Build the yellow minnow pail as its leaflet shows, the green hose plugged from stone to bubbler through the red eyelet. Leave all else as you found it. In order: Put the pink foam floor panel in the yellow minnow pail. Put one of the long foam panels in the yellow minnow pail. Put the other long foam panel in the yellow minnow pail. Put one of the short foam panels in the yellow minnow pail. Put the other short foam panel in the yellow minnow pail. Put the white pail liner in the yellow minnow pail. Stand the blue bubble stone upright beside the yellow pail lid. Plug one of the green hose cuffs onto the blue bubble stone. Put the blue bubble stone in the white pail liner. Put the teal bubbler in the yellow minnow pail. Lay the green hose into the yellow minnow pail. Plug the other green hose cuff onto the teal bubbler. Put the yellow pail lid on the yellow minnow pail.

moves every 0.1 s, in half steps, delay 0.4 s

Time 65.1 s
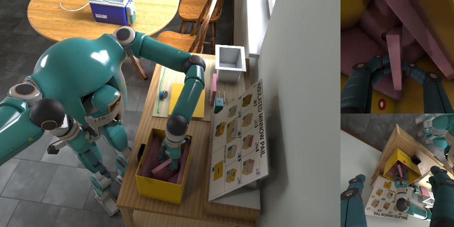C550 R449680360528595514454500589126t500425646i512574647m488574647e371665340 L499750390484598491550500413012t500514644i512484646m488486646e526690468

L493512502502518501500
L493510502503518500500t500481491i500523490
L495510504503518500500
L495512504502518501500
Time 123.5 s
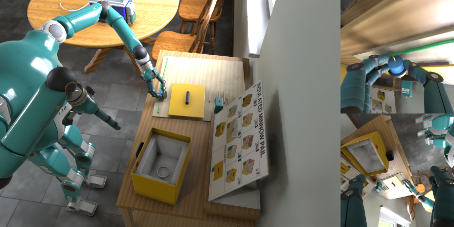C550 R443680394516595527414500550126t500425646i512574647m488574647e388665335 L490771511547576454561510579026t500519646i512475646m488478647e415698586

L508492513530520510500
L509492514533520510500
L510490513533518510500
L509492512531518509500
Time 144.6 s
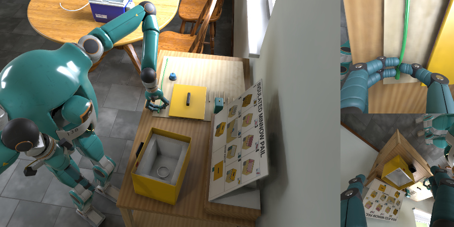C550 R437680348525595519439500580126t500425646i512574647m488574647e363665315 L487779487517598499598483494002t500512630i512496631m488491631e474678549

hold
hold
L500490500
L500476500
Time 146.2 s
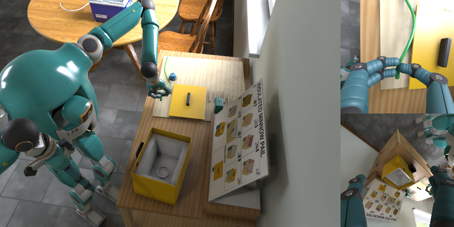C550 R437680348525595519439500580126t500425646i512574647m488574647e363665315 L491764499521594527597482487000t500510630i512496631m488492630e473673549

L515488546539504495500t500490493
L515488546538504493500t500489493i500508495m500509496e517516480
L515490546536504495500m500509495
L515490546536502495500
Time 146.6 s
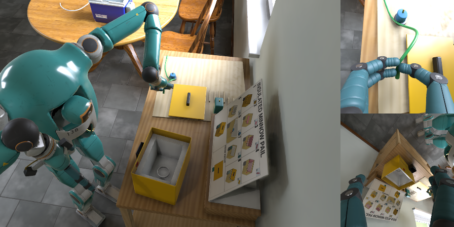C550 R437680348525595519439500580126t500425646i512574647m488574647e363665315 L494761510525582551597484479000t500510630i512496630m488492630e477677545

L513490545536502495500
L513492545536502495500e517506478
L513494545535504497500e523488463
L516490545536504495500e529480452
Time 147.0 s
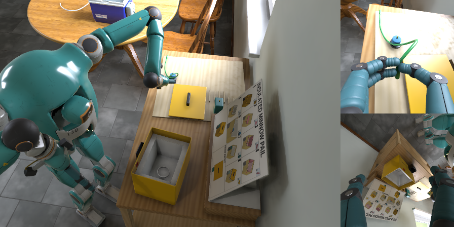C550 R437681348525595519439500580126t500425646i512574647m488574647e363665315 L498758521529564571595487472000t500510630i512496630m488492631e480681542

L517490548538502496500e529486449
L517490550538502496500e527492448
L515488549536504495500e523498450
L515492546535504497500e522508451
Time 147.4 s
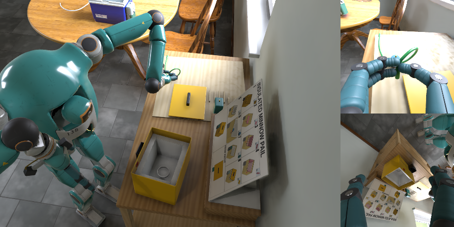C550 R437680348525595519439500580126t500425646i512574647m488574647e363665315 L501756531532542585594493468000t500510630i512497630m488492630e484682537

L511500536527502498500e518518463
L506514522517502498500
L503524512508500499500
L502528504
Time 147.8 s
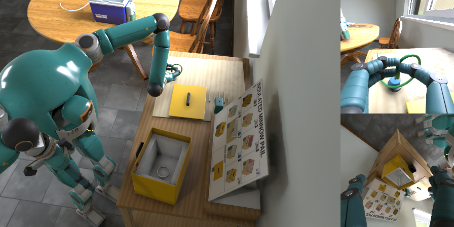C550 R437680348525595519439500580126t500425646i512574647m488574647e363665315 L504753542535516592593499464000t500510630i512497630m488492630e490680526

L500522500500500500500
hold
hold
hold
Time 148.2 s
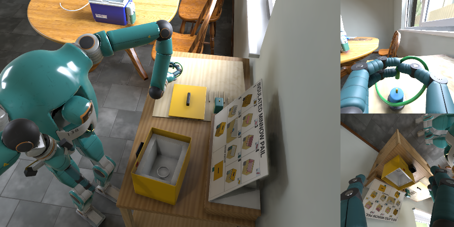C550 R437680348525595519439500580126t500425646i512574647m488574647e363665315 L506755547537502593593503463000t500510630i512497630m488492630e493685520

hold
hold
hold
hold
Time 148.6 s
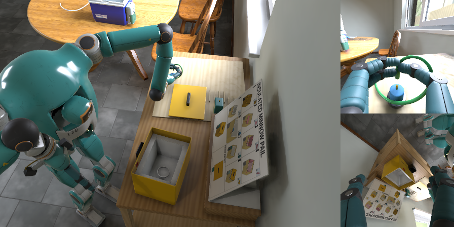C550 R437680348525595519439500580126t500425646i512574647m488574647e363665315 L506758547537502593593503463000t500510630i512497630m488492630e493687519

hold
hold
hold
hold
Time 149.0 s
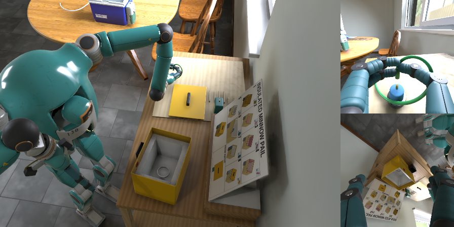C550 R437680348525595519439500580126t500425646i512574647m488574647e363665315 L506758547537502593593503463000t500510630i512497630m488492630e493687519

hold
hold
hold
hold
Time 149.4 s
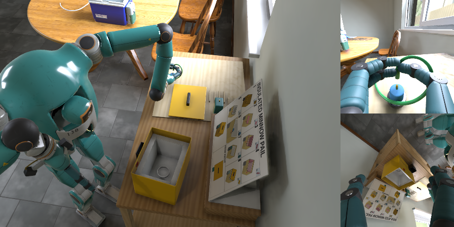C550 R437680348525595519439500580126t500425646i512574647m488574647e363665315 L506758547537502593593503463000t500510630i512497630m488492630e493687519

hold
hold
hold
hold
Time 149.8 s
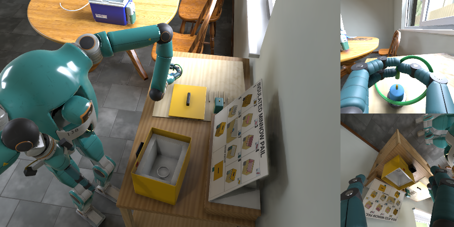C550 R437680348525595519439500580126t500425646i512574647m488574647e363665315 L506758547537502593593503463000t500510630i512497630m488492630e493687519

hold
hold
hold
hold
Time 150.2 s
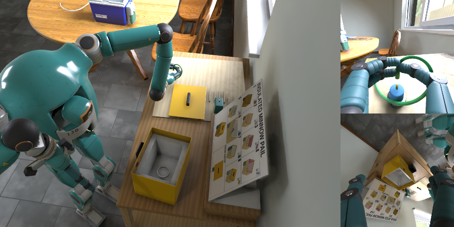C550 R437680348525595519439500580126t500425646i512574647m488574647e363665315 L506758547537502593593503463000t500510630i512497630m488492630e493687519

hold
hold
hold
hold
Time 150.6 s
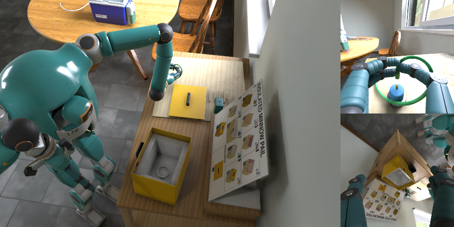C550 R437680348525595519439500580126t500425646i512574647m488574647e363665315 L506758547537502593593503463000t500510630i512497630m488492630e493687519

hold
hold
hold
hold
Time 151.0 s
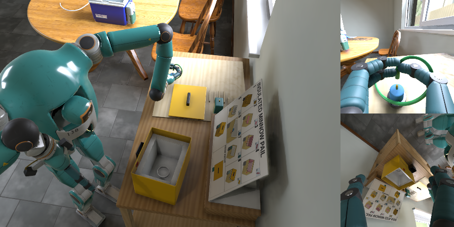C550 R437680348525595519439500580126t500425646i512574647m488574647e363665315 L506758547537502593593503463000t500510630i512497630m488492630e493687519

hold
hold
hold
hold
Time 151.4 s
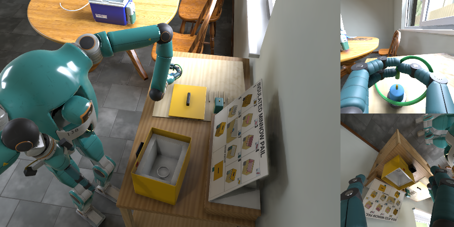C550 R437680348525595519439500580126t500425646i512574647m488574647e363665315 L506758547537502593593503463000t500510630i512497630m488492630e493687519

hold
hold
hold
hold
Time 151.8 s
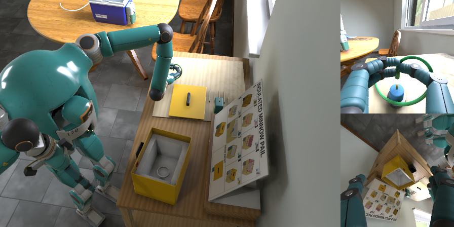C550 R437680348525595519439500580126t500425646i512574647m488574647e363665315 L506758547537502593593503463000t500510630i512497630m488492630e493687519

hold
hold
hold
hold
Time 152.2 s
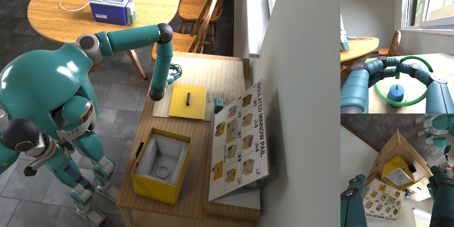C550 R437680348525595519439500580126t500425646i512574647m488574647e363665315 L506758547537502593593503463000t500510630i512497630m488492630e493687519

hold
hold
hold
hold
